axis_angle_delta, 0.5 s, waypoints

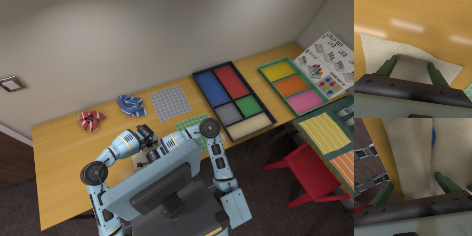R 385 -6 836, 0 0 -100, 100 0 0, 110. L 529 -10 839, 0 0 -100, 0 -100 0, 80. Base. Camera 133 23 1943, 41 -22 -89, -40 -91 4

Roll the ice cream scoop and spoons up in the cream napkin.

right position: 0.0 0.0 0.0; rotation: 0.90 0.44 -0.05 0.1
left position: 0.0 0.0 -0.6
base: 0.0 0.1 0.0
